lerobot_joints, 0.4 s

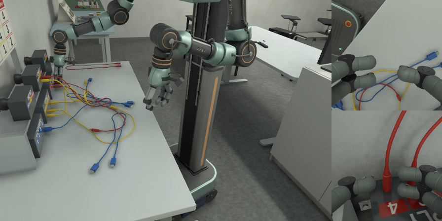R joints 20 21 52 36 -63 -92, 545 -394 28, 25 17 -95, 26 94 24, 24, tips 0 -21 129, 12 20 130, -12 20 130. L joints -14 13 124 13 -105 -149, 353 273 171, 8 -1 -100, 92 39 7, 24, tips 0 21 129, 12 -20 131, -12 -20 130. Torso joints 887. Base. Camera 715 838 580, -49 -69 -53, -83 56 5
{"right_j1.pos": 19.7, "right_j2.pos": 21.4, "right_j3.pos": 52.3, "right_j4.pos": 35.6, "right_j5.pos": -63.2, "right_j6.pos": -91.8, "right_grip.pos": 19, "right_thumb_x.pos": 0.0, "right_thumb_y.pos": -21.4, "right_thumb_z.pos": 129.4, "right_index_x.pos": 11.5, "right_index_y.pos": 20.3, "right_index_z.pos": 130.2, "right_middle_x.pos": -11.5, "right_middle_y.pos": 19.8, "right_middle_z.pos": 130.2, "left_j1.pos": -13.6, "left_j2.pos": 13.1, "left_j3.pos": 124.3, "left_j4.pos": 13.5, "left_j5.pos": -104.9, "left_j6.pos": -149.0, "left_grip.pos": 19, "left_thumb_x.pos": 0.0, "left_thumb_y.pos": 20.8, "left_thumb_z.pos": 129.2, "left_index_x.pos": 11.5, "left_index_y.pos": -19.8, "left_index_z.pos": 130.5, "left_middle_x.pos": -11.5, "left_middle_y.pos": -19.9, "left_middle_z.pos": 130.3, "t1.pos": 886.7, "forward.pos": 0.0, "left.pos": 0.0, "turn_left.pos": 0.0}

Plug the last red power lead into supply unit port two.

{"right_j1.pos": 9.0, "right_j2.pos": 24.6, "right_j3.pos": 71.3, "right_j4.pos": 35.7, "right_j5.pos": -68.2, "right_j6.pos": -77.7, "right_grip.pos": 19, "right_thumb_x.pos": 0.0, "right_thumb_y.pos": -21.7, "right_thumb_z.pos": 129.3, "right_index_x.pos": 11.5, "right_index_y.pos": 20.6, "right_index_z.pos": 130.0, "right_middle_x.pos": -11.5, "right_middle_y.pos": 19.6, "right_middle_z.pos": 130.3, "left_j1.pos": -13.6, "left_j2.pos": 13.0, "left_j3.pos": 124.3, "left_j4.pos": 13.4, "left_j5.pos": -104.9, "left_j6.pos": -149.1, "left_grip.pos": 19, "left_thumb_x.pos": 0.0, "left_thumb_y.pos": 21.4, "left_thumb_z.pos": 128.9, "left_index_x.pos": 11.5, "left_index_y.pos": -19.8, "left_index_z.pos": 130.6, "left_middle_x.pos": -11.5, "left_middle_y.pos": -20.3, "left_middle_z.pos": 130.4, "t1.pos": 886.7, "forward.pos": 0.1, "left.pos": 0.0, "turn_left.pos": 0.0}
